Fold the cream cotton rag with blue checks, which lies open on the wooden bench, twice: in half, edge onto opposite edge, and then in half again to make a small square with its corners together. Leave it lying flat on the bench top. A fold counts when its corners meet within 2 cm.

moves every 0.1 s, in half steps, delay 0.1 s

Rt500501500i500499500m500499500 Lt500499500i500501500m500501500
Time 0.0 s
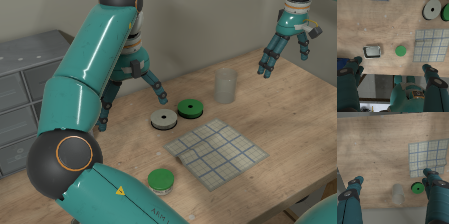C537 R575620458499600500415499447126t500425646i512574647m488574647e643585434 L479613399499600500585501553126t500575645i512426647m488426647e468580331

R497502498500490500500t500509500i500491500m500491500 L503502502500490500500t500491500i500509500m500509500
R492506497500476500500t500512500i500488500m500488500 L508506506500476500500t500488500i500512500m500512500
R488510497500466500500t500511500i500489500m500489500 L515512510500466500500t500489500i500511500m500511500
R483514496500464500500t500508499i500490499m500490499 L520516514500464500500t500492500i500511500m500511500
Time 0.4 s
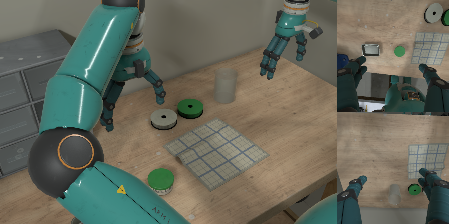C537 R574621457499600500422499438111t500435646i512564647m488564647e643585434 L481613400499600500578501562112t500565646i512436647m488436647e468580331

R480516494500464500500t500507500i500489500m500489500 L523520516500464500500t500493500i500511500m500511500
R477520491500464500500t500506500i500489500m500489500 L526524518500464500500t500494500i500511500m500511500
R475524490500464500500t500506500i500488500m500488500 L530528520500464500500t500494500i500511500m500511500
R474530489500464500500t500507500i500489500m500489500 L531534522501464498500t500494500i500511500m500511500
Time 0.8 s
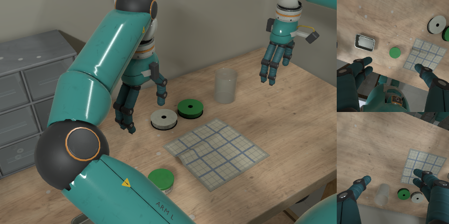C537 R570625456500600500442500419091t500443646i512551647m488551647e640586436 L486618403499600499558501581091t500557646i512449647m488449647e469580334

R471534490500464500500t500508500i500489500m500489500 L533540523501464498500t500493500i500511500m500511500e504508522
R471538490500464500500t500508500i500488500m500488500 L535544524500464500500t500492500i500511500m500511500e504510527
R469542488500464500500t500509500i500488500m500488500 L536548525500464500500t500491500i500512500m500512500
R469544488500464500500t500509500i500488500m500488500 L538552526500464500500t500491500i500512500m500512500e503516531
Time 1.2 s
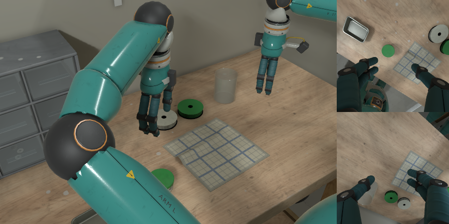C537 R563632453500600500466500406068t500452646i512538647m488538647e636589438 L493627408499600500534501594070t500549646i512461647m488461647e471581338

R469550488500464500500t500509500i500488500m500488500 L536556525500464500500t500491500i500512500m500512500e501524534
R468550490500464500500t500510500i500489500m500489500 L536560525501464498500t500491500i500512500m500512500e504518529
R469552488500464500500t500512500i500494500m500494500 L535562524501462498500t500489500i500506500m500506500
R472554488500464500500t500512500i500495500m500495500e480514508 L533562523501462498500t500488500i500505500m500505500
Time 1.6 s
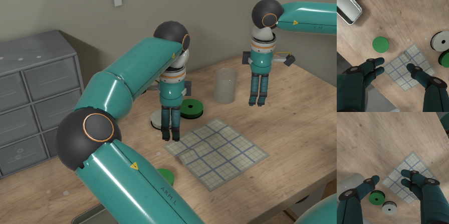C537 R556643451500600500493500400044t500463646i512524647m488524647e631592440 L501640414499600500507500600045t500538646i512475647m488475647e472584345

R475554490499464502500t500513500 L531562522500464500500t500487500
R477554491500464500500t500504499i500495499m500495499 L530562520498464499500t500496499i500505499m500505499
R478552492500464500500t500512496i500489497m500489497 L526560518501464498500t500487496i500511497m500511497
R480548494500464500500t500503500i500501500m500501500 L521558515500464500500t500495499i500503499m500503499
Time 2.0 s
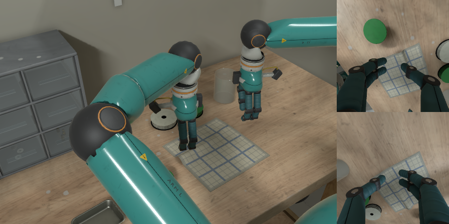C537 R551655449501600500520500402027t500475645i512520646m488520646e627596443 L508653419500600499479501598029t500526646i512480647m488480647e474587352

R485544494500464500500i500503501m500503501 L518550512500464500500t500488497i500506498m500506498
R488540497502464501500 L513544509500464500500t500502501i500494501m500494501e512504518
R491530496499464502500 L510536507500464500500e511500512
R492522497499464502500i500501500m500501500 L508526506501464498500t500505502e510498510
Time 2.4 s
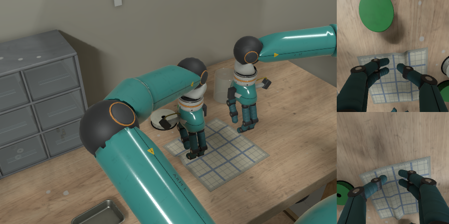C537 R548664448500600500546500411024t500478646i512520647m488520647e623600445 L511664421500600499454500589018t500518644i512483645m488483645e477589357

R497514498500474500500 L507518505501474498500e505500506
R498506499500488500500 L503506502500488500500e503500502
hold
hold
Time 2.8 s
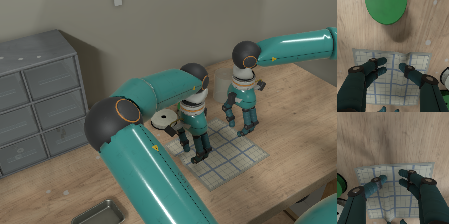C537 R547667447500600500559500420025t500478646i512521647m488521647e622602446 L513667422500600500440500580026t500522645i512479646m488479646e479589359

hold
hold
R500504500 L498502499503500502500
R499516497501502498500 L499512494512502508500
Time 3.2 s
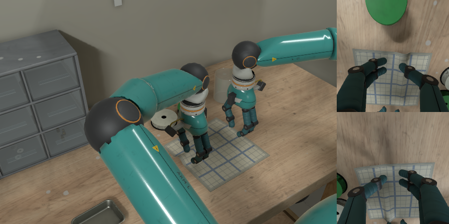C537 R547667447500600500559500419025t500478646i512521647m488521647e622603446 L513667422500600500440500580026t500522645i512479646m488479646e479589359

R502528494 L500522490520504514500
R502530494500502500500 L501524491520504514500
R499526497 L501522496515502510500
R500518500500502500500 L501516498
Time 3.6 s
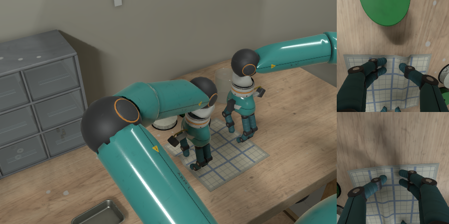C537 R547672446500600500558500419025t500478646i512521647m488521647e622604446 L512671420491599513443485581026t500522645i512479646m488479646e478587356

R500510500 L500508500
Rt500499500 L499506502i500500501
hold
Ri500501500 Lm500500501
hold
Rm500501500 Li500498501
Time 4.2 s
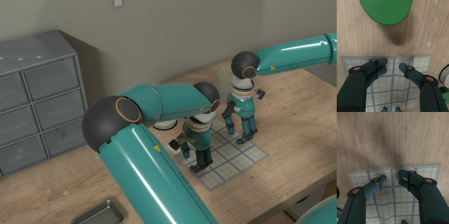C537 R547673446500600500558500418025t500478645i512520646m488520646e622605446 L512672420490599514443483581025t500522645i512481646m488480646e479586356

hold
Rm500501501 L500506500i500497502m500499501
R503508495m500501501 L503506495
R508508488498500499500i500501501 L506508492498500499500
R509508487m500502501 L508510488493500495500i500495502m500497501
R508508488i500502501m500503501 L505510489487500491500i500493502
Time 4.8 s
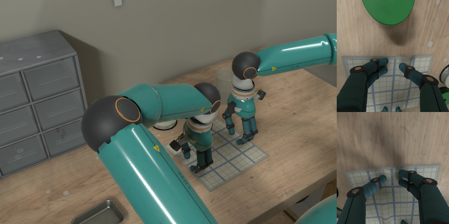C537 R548673445500600500558500418025t500477645i512520646m488519646e622605446 L513672420491599514443483581023t500522645i512483646m488481646e478586356

L499512497480500486500i500492502m500495501
L495512504479500485500i500491502
R503508499t500501500i500503501m500504501 L498510503485500490500i500491502m500495501
L500508500i500491502
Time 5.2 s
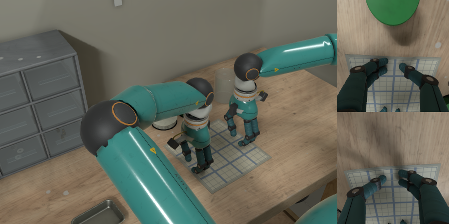C537 R548673444500600500558500418025t500477645i512520646m488520646e623605446 L513673419499600503442497582024t500522645i512482646m488480646e477590358

Ri500503501 Li500492502m500496501
hold
Ri500504501 Li500494502
Lm500498501
Rt500505500i500497501m500497501 Lt500501500
Ri500496500m500496500
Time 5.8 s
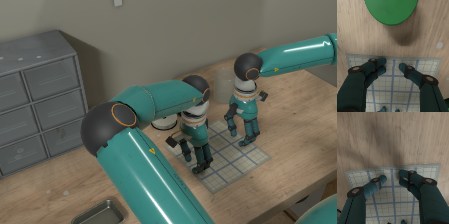C537 R548673444500600500558500418026t500478645i512521646m488521646e623605446 L513673419501600500442500582026t500521645i512478646m488478647e477591358

R502508501498498499500t500505500i500495500m500496500
Rt500505500i500495500m500495500 L500508500497498501500t500501501i500495503m500499501
Rt500504500i500495500m500495500 Lt500501501
Rt500504500i500495500 L499508497500500500500i500496502
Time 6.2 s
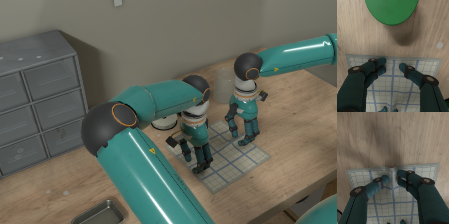C537 R549673444500600499558500419016t500483645i512516646m488517646e623605446 L513673419500600500442500581027t500522645i512478647m488478647e477591359

Rt500504500i500495500m500495500 Lm500499500
Rt500504500i500496500m500496500 Lt500501500
Rt500504500i500496500m500496500
Rt500504500i500496500m500496500
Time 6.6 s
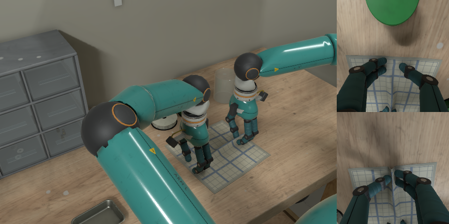C537 R549673444500600500558500419005t500488645i512511646m488511646e623605446 L514673419500600500442500581026t500522646i512479647m488478647e477591358

Rt500503501i500496501m500496501 Lt500498500i500500501m500503500
R500508500t500503501i500496501m500496501 Lt500495500i500505500m500506500
Rt500504500i500496500m500496500 Lt500495500i500506500
R502510501t500505500i500494500m500495500 Lt500495500i500506500m500506500
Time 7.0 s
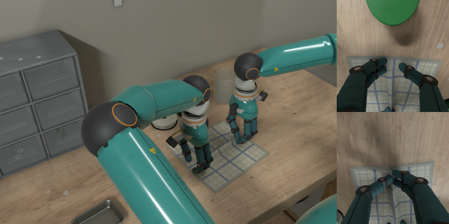C537 R549673444500600500558500419000t500492645i512507647m488507647e623605446 L514673419500600500442500581023t500521646i512480647m488480647e477591358

Rt500501500m500494500 Lt500495500i500506500m500506500
R502510501t500502499i500497499m500498499 L499510502t500495500i500505500m500506500
Rt500510495i500492496m500493496 Lt500495500i500505500m500506500
R501510503t500517492i500488494m500489494 Lt500495500i500505500m500506500
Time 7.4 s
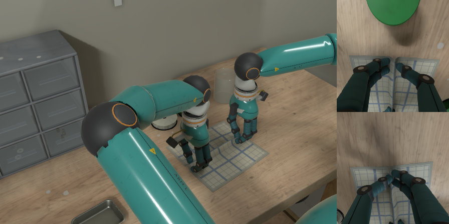C537 R549673443500600500558500419000t500491646i512505648m488504648e623605446 L514673419500600500442500581010t500515646i512487646m488487647e477591358

Rt500519491i500485493m500486494 Lt500495500i500504500m500506500
L498508499t500495500i500504500m500506500
Rm500487494 Lt500496500i500504500m500505500
Lt500496500i500504500m500506499
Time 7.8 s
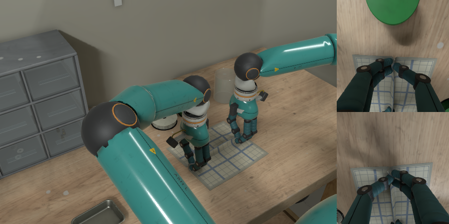C537 R549673444500600500558500419000t500493646i512505647m488504647e623605446 L514673419500600500442500581000t500509645i512492646m488494647e477591358

Lt500497500i500504500m500503499
L497510501t500500499i500505500m500501499
Lt500500499i500505500
Lt500494498i500503498m500505498
L497508501t500488495i500507496m500510496
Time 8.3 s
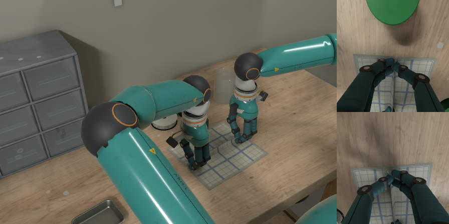C537 R549673444500600500558500419000t500493646i512505647m488504647e623605446 L514673419500600500442500581000t500509646i512496647m488495647e477591358

Lt500482492i500511494m500514494
R502510501 L498508499t500483491
hold
hold
R498490506 L496488502
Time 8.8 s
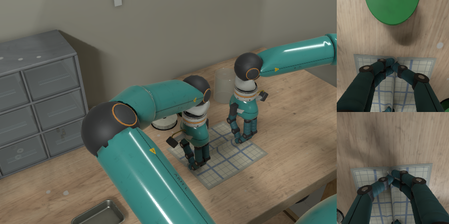C537 R549673444500600500558500419000t500493646i512505647m488504647e623605446 L514673419500600500442500581000t500507645i512496646m488495647e477591358

R494468513499498497500 L492468509498498499500
R482448526500496500500 L484450523500496500500
R473442540500494500500 L477444530500494500500
R465442551500492500500 L473442540498492499500
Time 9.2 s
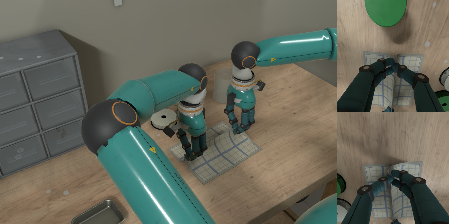C537 R546665448500600499560499420000t500493646i512505647m488504647e622603446 L511665422500600500440500580000t500507645i512495646m488496647e477590358

R460442555500490500500 L468442543498490499500
R461444553500490500500 L468446539500490500500
R464446546501490498500 L473448532500490500500
R472456534501490498500 L480456522499490502500
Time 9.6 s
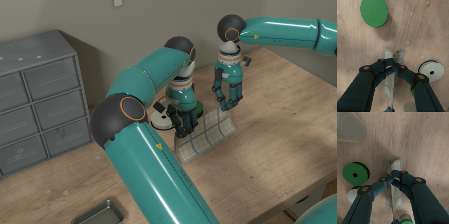C537 R538653459501600499566499425000t500493646i512505647m488504647e612601444 L505653431501600499435501576000t500507645i512496646m488496647e480589360

R481466521503490502500 L489466512502490504500
R498480503512494511500 L503480495511494512500
R517494485522498520500e571476505 L518494481520498521500
R534512468526500525500e601482509 L533512462525498524500e491464457
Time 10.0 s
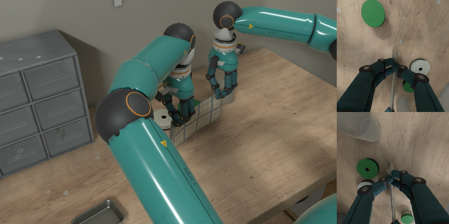C537 R535646462496600505570506429000t500493646i512505647m488504647e608599442 L504647432495600505431493572000t500507645i512496646m488496647e483586360

R545530456526500525500 L543530452526500525500e483480464
R550554449526502525500 L548552448526500525500e479502481
R555568445526502525500 L550566445526500523500e486516503
R557578442526500525500 L554576443526500523500t500484492e500522522
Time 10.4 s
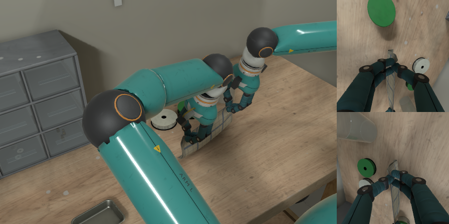C537 R544654453478594525566533432000t500493646i512505647m488504647e629597443 L513655423477594524434466568000t500507645i512496646m488496647e480582353

R556578444525500524500 L554578443525500524500e524514539
R547568450517500521500 L546570451520498521500e540506544
R537552460511500515500 L534554461513498513500e543504539
R523532474507500507500 L520532475507500507500
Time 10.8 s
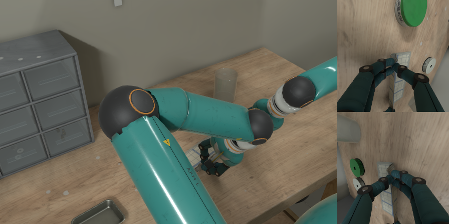C537 R554669442463584540559554440000t500493646i512505647m488504647e644602443 L523669412462584539441446560000t500507645i512496646m488496647e484585360

R510514490502500504500
hold
hold
R503496499 L501498498
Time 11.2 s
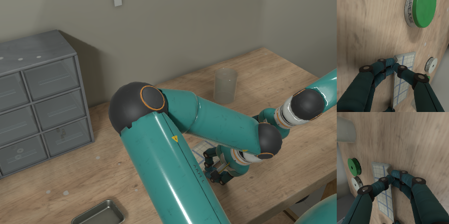C537 R556671440461582541557557441000t500493646i512505647m488504647e646605443 L525671410461582542443443559000t500507645i512496646m488496647e488585363

R504492498t500512493i500491495m500493495 L502494497t500490494i500506496m500508495e492508502
R506490495t500497498i500505499m500506499 L503490495t500504498i500494499m500494498e489512502
R506490495t500484500i500517500m500517500 L503490495t500516500i500483500m500483499e490510500
R506488495t500481500i500519500m500519500 L505488493t500519501i500481501m500481500e497502498
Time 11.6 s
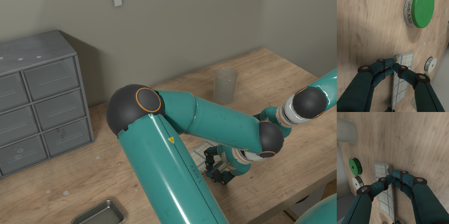C537 R557670439461582541557557441000t500492645i512507646m488507646e647604443 L525670410461582541443443559000t500508644i512493645m488493646e487586363

R506484492t500484501i500516500m500516501 L508484491
R507478490t500493500i500508500m500508500 L508478491t500507501
R510476490500504500500i500503500 L506476495499502502500e493500495
R511482488494516498500 L495480507495514497500e463520487
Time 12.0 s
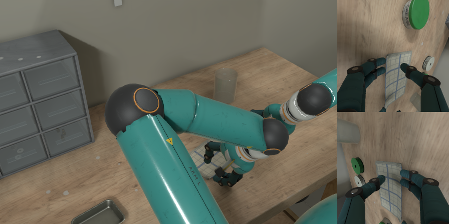C537 R558666438461582541557557441032t500475645i512524647m488524647e649603442 L527666408461582541443443559032t500525646i512476647m488476646e487585362

R510490485489526495500 L485488519493528493500
R505492482488532492500 L479492524491536492500t500499500
R504492481490534493500 L481492528490536490500
R501494481489534495500 L483492532490536490500
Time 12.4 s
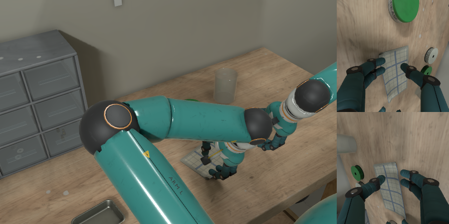C537 R560663434473586542546550427032t500475645i512524647m488524646e644599442 L524663412474586543454450573032t500525646i512476647m488476646e477589357

R497494483486534495500 L485494533490536493500
R491494484485534497500e456482497 L486494534490536493500
R487496487487534498500e459482496 L491494535489536495500
R485496487487532498500 L492496536489536495500
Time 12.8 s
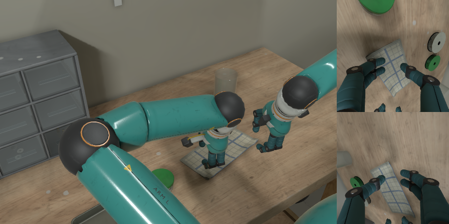C537 R560662430486591539526541413032t500475645i512524647m488524646e635596442 L521662419490591540473459587032t500525646i512476647m488476646e469594352

R482498488487532498500 L497498537487536494500
R475498490487534501500 L498498538488536497500
R474500492486534503500 L501500534487536498500
R473500494486534503500 L505500532487536498500e514512526
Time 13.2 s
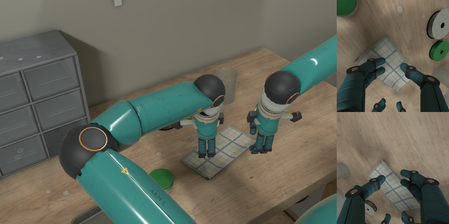C537 R555661428495595532503532405032t500475645i512524647m488524646e626594442 L521662427503595532496469595032t500525646i512476647m488476646e468599354

R471500497486534503500 L506500531488536499500
R468502500488534504500 L507500529488534499500
R468504500487534505500 L509504526487534501500
R469504503488532506500 L511504522489536502500
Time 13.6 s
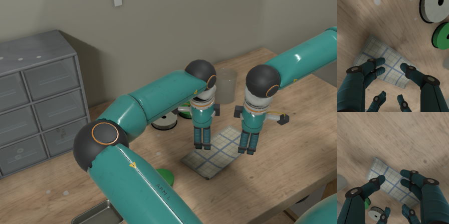C537 R549662427500597523478522405032t500475645i512524647m488524646e619594442 L522662433510597520521478595032t500525646i512476647m488476646e471603361

R469504503488532506500 L514506519488536504500
R471504504488534506500 L513506516488534504500
R474506506489534509500e488504499 L511506515488534504500
R477506506490534510500 L509506511489536505500
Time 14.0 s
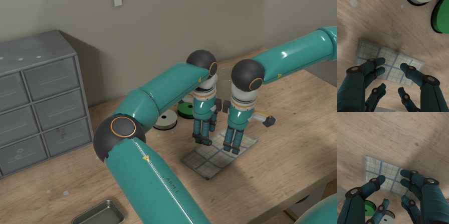C537 R542663427500599513453512412032t500475645i512524647m488524646e614596442 L525663437512599507546488588032t500525646i512476647m488476646e478606368

R481506504490534510500 L510506510488536506500
R487508501490534510500 L510506507490534508500
R490506500493532510500 L510508507490532508500
R494504501495520507500 L505504503494520505500
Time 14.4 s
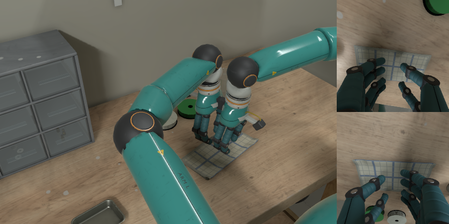C537 R538664428495600507432502427032t500475645i512524647m488524646e613597442 L527664438507600496568498573032t500525646i512476647m488476646e486609375

L502502501
hold
hold
R501502498 L500502500
R504516498 L499516504
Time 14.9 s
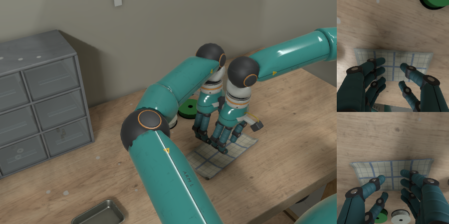C537 R538665428494600506428499431032t500475645i512524647m488524646e614598443 L527665438505600494572501569032t500525646i512476647m488476646e489609377

R507530497 L499530509
R506536499499502502500 L502536508498502499500
R503532499 L501530506
R503524499 L502520501
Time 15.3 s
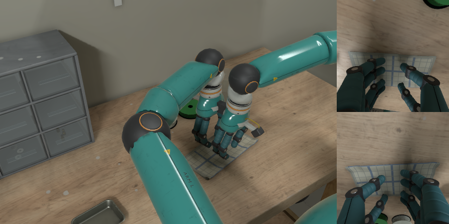C537 R539670428493600506427499431032t500475645i512524647m488524646e615600444 L527670440506600493573501569032t500525646i512476647m488476646e489612378

R500514500 L501512498
R499508502 L501510498
R499510502 L500510500
L500510500500500500500i500500501
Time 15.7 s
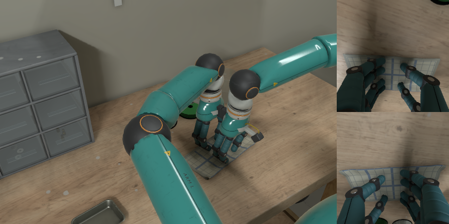C537 R539673427493600506427498431032t500475645i512524646m488524646e615601444 L527673440505600493573501569032t500525646i512476646m488476646e489614379

hold
Ri500501501
hold
Rt500504500i500498501m500496500 Lt500495499i500502501m500503500
Ri500497501m500495500 Lt500494500i500503501m500504501
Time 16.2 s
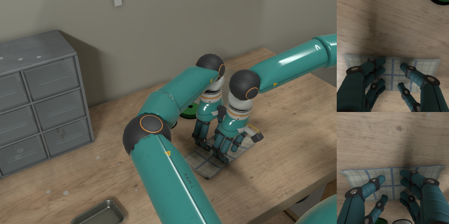C537 R539673427493600506427498431032t500474645i512523646m488524646e614601444 L527673440505600493573501569031t500525646i512477646m488476646e489614378

Rt500504500i500496501 L502508501
R501508503t500504500i500496500m500495500 Lt500495500i500503501m500505500
Rt500504500i500496500m500495500 Lt500495500i500503501m500506500
Rt500504500i500496500m500495500 Lt500495500i500504501m500506500
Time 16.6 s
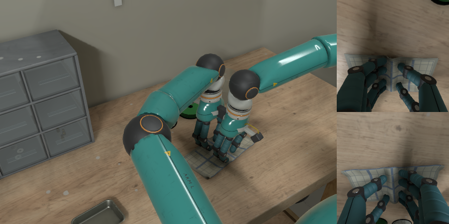C537 R538673427492600505427498431023t500479645i512520646m488519647e614601444 L527673440505600493573501569021t500518646i512479646m488480647e489614379

Rt500504500m500495500 Lt500495500m500505500
Rt500504500i500497501m500495500 Lt500495500i500504501m500506500
R502510501t500504501i500497501m500495500 Lt500495500i500504501m500506500
Rt500504501i500497501m500495500 Lt500495500i500504501m500506500
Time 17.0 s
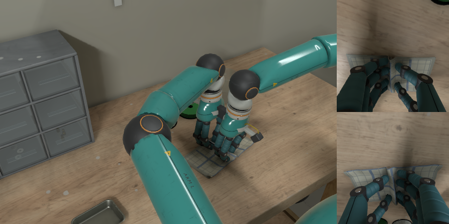C537 R538673427492600506427498432014t500484645i512516646m488513647e614601444 L527673440505600493573501569010t500512646i512483646m488487647e489614379

Rt500504501i500496501m500495500 Lt500495500i500504501m500506500
Rt500505500i500496501m500495500 Lt500495500i500504501m500506500
R502508501t500505500i500496500m500495500 Lt500495500i500504501m500506500
Rt500505500i500496500m500495500 Lt500494499i500504500m500507499
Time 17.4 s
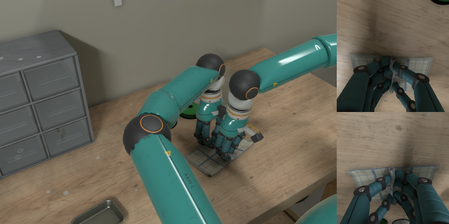C537 R539673427492600506427498432004t500489646i512512646m488507647e614601444 L528673440505600493573501569001t500508646i512488646m488492648e489614378

Rt500505500i500496500m500494500 Lt500498499i500505500m500508498
R501510503t500501500i500496501m500494500 Lt500499499i500505500m500504498
Ri500496500m500494499 Li500502500
R502510501t500500499i500495500m500497498 L499508502t500491496i500503498m500508496
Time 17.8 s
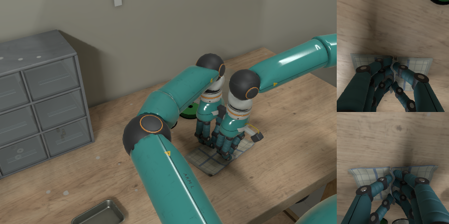C537 R539673427493600506427499431000t500490646i512508647m488505648e614601444 L528673440505600493573501569000t500509647i512491647m488494648e489614378

Ri500494500 Lt500485493i500507496m500513494
R502508504 Lt500480490i500511495m500516492
Rt500505498i500498499m500495498 L500508500m500516493
Rt500511496i500495497m500490496
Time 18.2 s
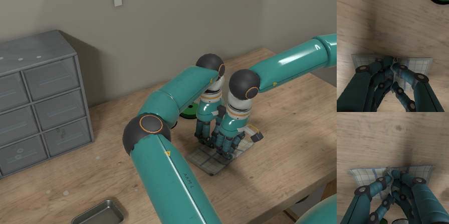C537 R538673427492600506427498431000t500489646i512504647m488505647e614601444 L528673440505600493573501569000t500507646i512492645m488494647e489614378

R503510502t500517492i500491494m500486493 L499510502
Rt500518491i500489494m500485493
hold
Ri500489495
Rt500516492
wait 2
R503484502 L501484503
R508458506 L504456505
